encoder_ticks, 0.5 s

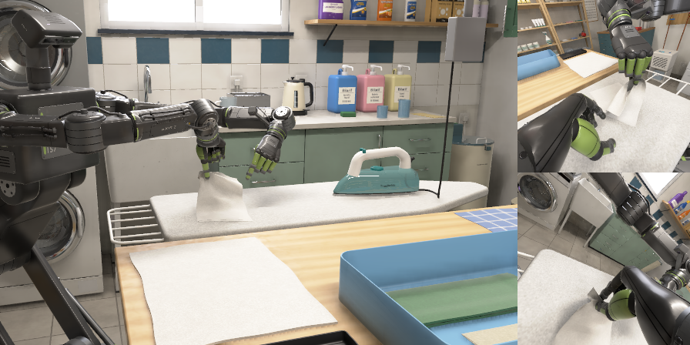R joints 91 -7 -84 53 121 -70 -61, 461 190 100, 0 10 -99, -43 90 9, 0, tips 15 37 125, 17 50 125, 7 44 64, -9 41 58, -21 41 52. L joints 82 43 -74 39 127 -99 -55, 529 321 75, -41 -27 -87, -44 90 -7, 26, tips 15 -19 124, 15 -75 125, 6 -44 75, -10 -40 66, -22 -39 60. Torso joints 378. Camera 1248 -1046 462, -44 87 -24, 89 45 1
3078,1971,1096,2654,3428,1249,1350,0,15,37,125,17,50,125,7,44,64,-9,41,58,-21,41,52,2979,2543,1209,2494,3493,924,1417,26,15,-19,124,15,-75,125,6,-44,75,-10,-40,66,-22,-39,60,378

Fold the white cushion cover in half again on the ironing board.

3077,1964,1109,2612,3446,1210,1335,0,17,60,116,21,29,116,7,45,63,-10,43,56,-21,41,51,2973,2548,1215,2506,3500,930,1419,25,15,-19,124,15,-75,125,6,-44,75,-10,-40,66,-21,-39,59,378
